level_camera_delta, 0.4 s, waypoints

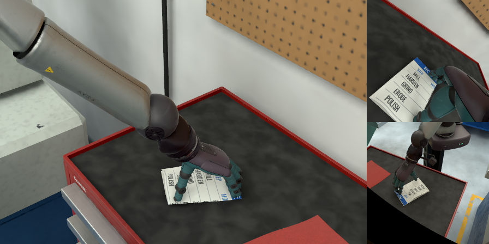R 49 703 707, -5 100 -4, 93 6 36, 96, tips 15 -7 124, 21 107 124, 4 104 124, -13 100 122, -28 100 105. Camera 720, 1 60 80, 100 -1 0

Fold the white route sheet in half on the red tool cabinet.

R493508498499500504500t500500501i500499501m500509500r500502500l500503499
